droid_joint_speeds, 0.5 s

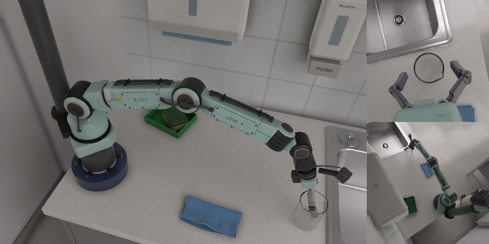R joints 42 69 -12 44 -15 41 12, 445 -437 106, 30 -29 -91, -69 -72 0, 92. Camera -79 -688 839, 34 63 -70, 88 -47 1

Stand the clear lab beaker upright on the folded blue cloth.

[0.00, 0.08, 0.00, 0.00, 0.03, -0.07, 0.00, 0.05]
